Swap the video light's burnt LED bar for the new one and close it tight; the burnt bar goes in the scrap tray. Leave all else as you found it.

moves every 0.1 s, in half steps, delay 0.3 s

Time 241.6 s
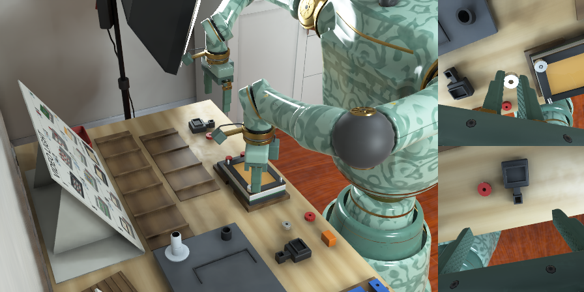C534 R496680572500600500456499590108e525614637 L517678471501600500512500599019e552605411

L465502594501424502500
L469500589501430502500
L472500576501440502500
L478500561501452502500
L486500540501468502500
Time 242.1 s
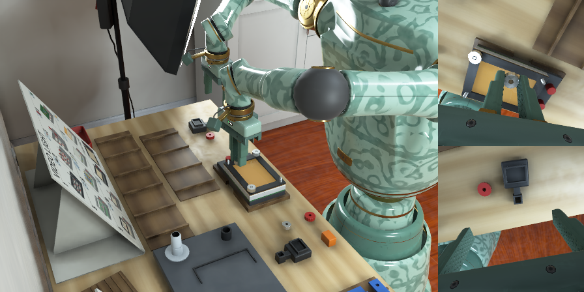C534 R496680572500600501456499590108e525614637 L508679496501600499443501582019e540599437

L492500523501480502500
L496500509
L499500504500498500500
hold
hold
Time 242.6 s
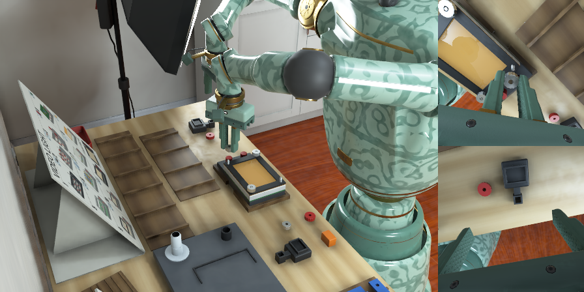C534 R496680572500600500456499590108e525613637 L502679510500600500415500553019e537598452

hold
L500502498500494500500
L500508498500488500500
L500510500500488500500
L500510500500488500500
L500510500500488500500
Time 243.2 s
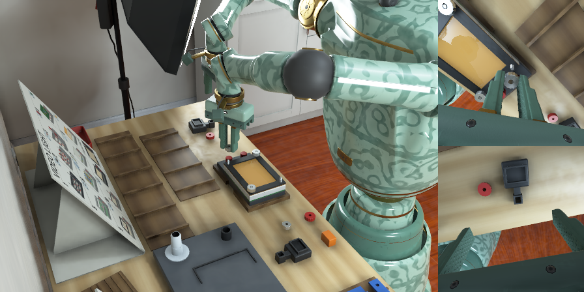C534 R496680572500600500456500590108e525613637 L502679511500600500414500551019e537599453

L500512500500488500500
L500512500500490500500
L500510500502492500500
L502510500
L502510500500498502500
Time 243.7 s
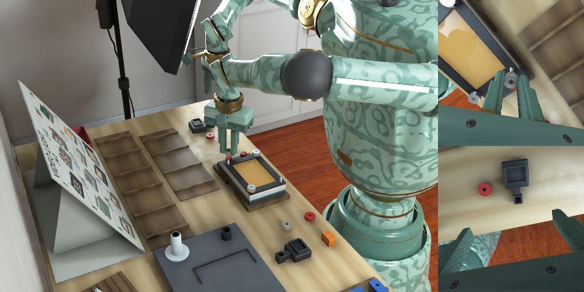C534 R496680572500600500456500590108e525613637 L502682511500600500409500541019e537600454

L502510500
L500510500
L500510500
L500510500
L502510500
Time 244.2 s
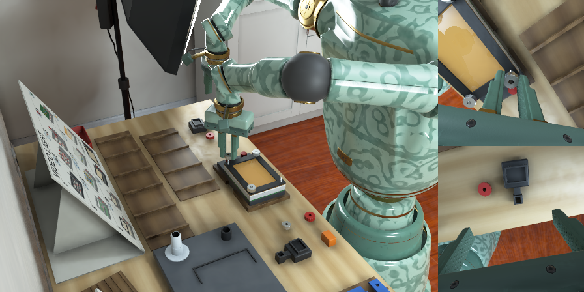C534 R496680572500600500456500590108e525613637 L502685511500600500407500537019e536601454

L502510500
L502506500
hold
hold
L502502500500548498500
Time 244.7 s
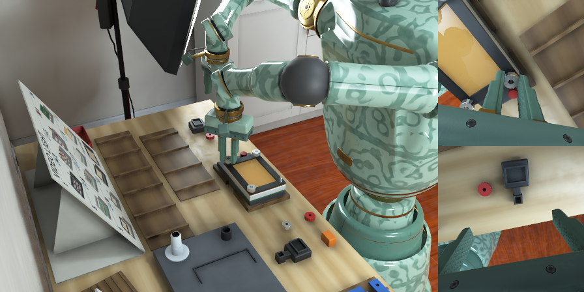C534 R496680572500600500456500590108e525613637 L502688511499600500407500537019e536603455

L500502500500596498500
L500502500500616498500
L500502500500618500500
L500500500500620500500
L500500500500620498500
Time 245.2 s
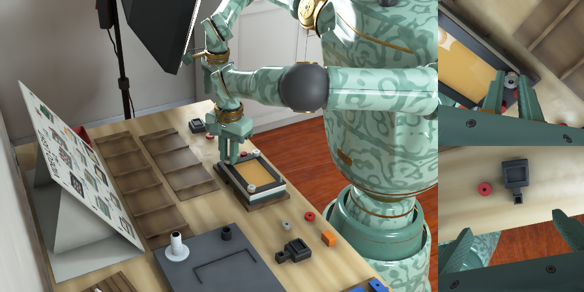C534 R496680572500600500456500590108e525613637 L502688511500600500425500566019e536606453

L500500500500618498500
L500500500500618500500
L500500500500618500500
L501500502500618500500
L501498502500616500500
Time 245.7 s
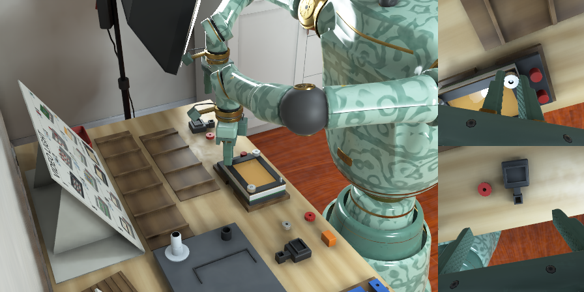C534 R496680572500600500456500590108e525613637 L502689511500600500514500599018e536616450

L500498502500616500500
L500498502500618500500
L500498502500618500500
L500498502500618500500
L500498502500618500500
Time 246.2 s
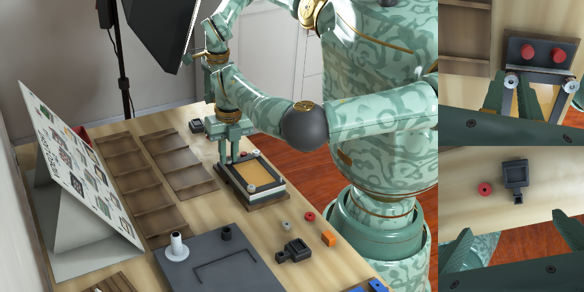C534 R496680571500600500456500590108e525613637 L502689510500600500597500524018e537624448

L500496502500618500500
L500496502500616500500
L501496502500616500500
L500496502500618500500
L500496502500618500500
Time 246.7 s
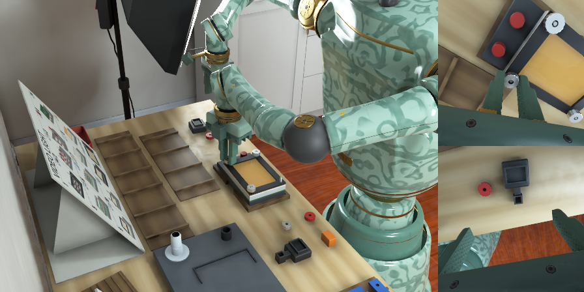C534 R496680571500600500456500590108e525613637 L502689510500600500573500432018e539631449

L500496502500618500500
L500496502500618500500
L500496502500618500500
L500494502500616500500
L500494502500608500500e508522510
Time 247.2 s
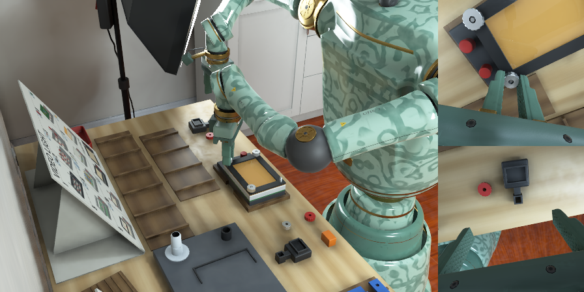C534 R496680572500600500456500590108e525613637 L502689510500600500463500407018e540637450

L500494502500570500500
hold
hold
hold
L500498500500500500500
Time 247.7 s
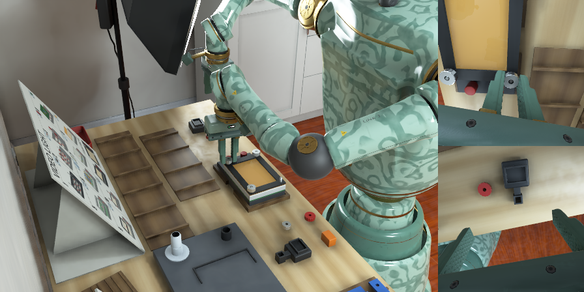C534 R496680571500600500456500590108e525613637 L502689510500600500403500475018e542642451

hold
hold
hold
L500498500500500500500
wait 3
L500498500500500500514
L500498500500500500510
hold
L502500500
L502500500500488500500
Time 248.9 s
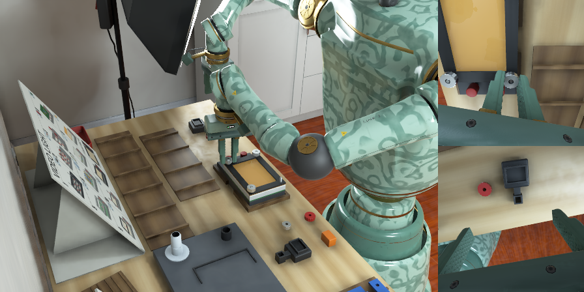C534 R496680572500600500456500590108e525613637 L502689510500600500403500478031e542643452

L502498500500444502500
L500496500500402502500
L500496500502384500500
L500498500502380500500
L502498500500380500500
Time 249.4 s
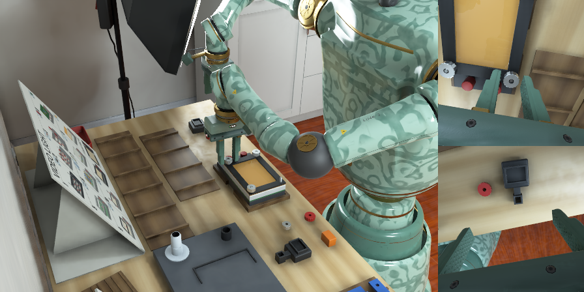C534 R496680572500600500456500590108e525613637 L502689511500600499412500452028e542641451

L502498499500380500500
L500498498500380500500
L500500500500380500500
L501498502500380500500
L502498500500378500500
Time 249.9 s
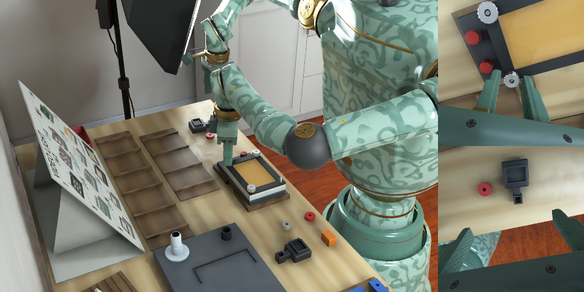C534 R496680572500600500456500590108e525613637 L502689511500600500504500400028e540635449

L502500499500378500500e497482497
L500500498500380502500
L500498500500380502500
L502498500502380500500
L502498500502380500500
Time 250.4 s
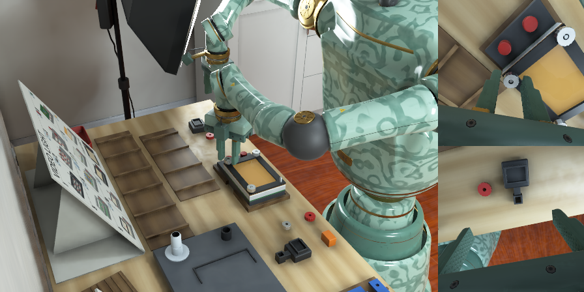C534 R496680572500600500456500590108e525613637 L502689511500600500592500461028e538628449

L500500498500380500500
L502500500500380500500
L502498500500380500500
L502498500500380500500
L500498500502380500500
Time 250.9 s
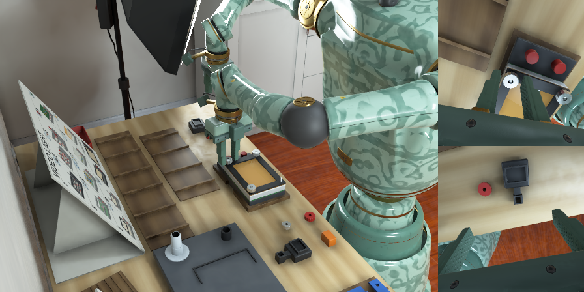C534 R496680571500600500456500590108e525613637 L502689511500600500582500557028e537621449

L500500500502380500500
L502500499500392500482
L502498499500434500500
hold
L500498500500496500500
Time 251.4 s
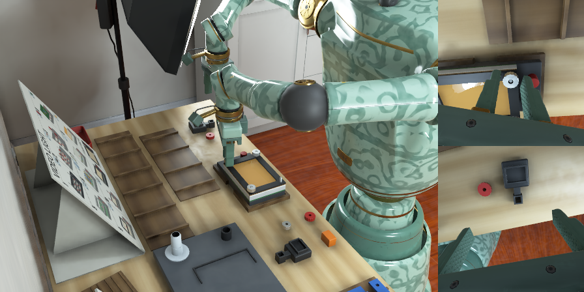C534 R496680572500600500456500590108e525613637 L502689511500600500475500597027e536613450

L500498500500512500500
L500498500500556500500
L500498500500598500500
L500498500500616500500
L500498500500620500500
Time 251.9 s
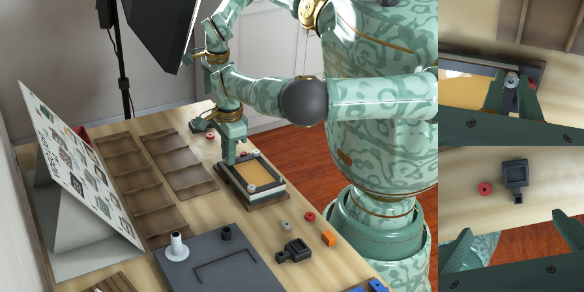C534 R496680572500600500456500590108e525613637 L502689511500600500465500594018e536611451

L500496500500620500500
L500496500500620500500
L500496502500620500500
L500496502500620500500
L500496502500620500500
